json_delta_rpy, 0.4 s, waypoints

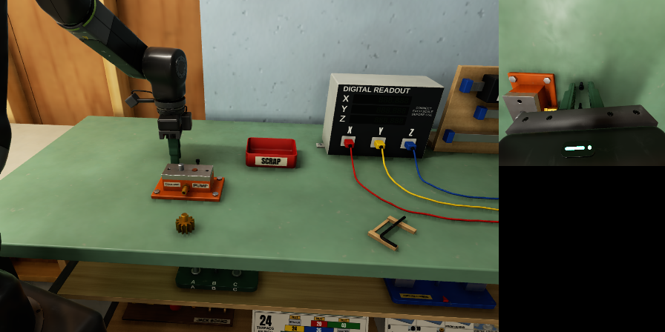R 548 -32 29, 0 0 -100, 91 42 0, 23. Camera -69 -455 415, 82 30 -49, 35 -94 2

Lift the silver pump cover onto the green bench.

{"arm": {"position": {"x": -2.0, "y": -2.0, "z": 24.2}, "rotation": {"roll": -0.1, "pitch": -0.3, "yaw": 0.0}, "grip": 0.56}}
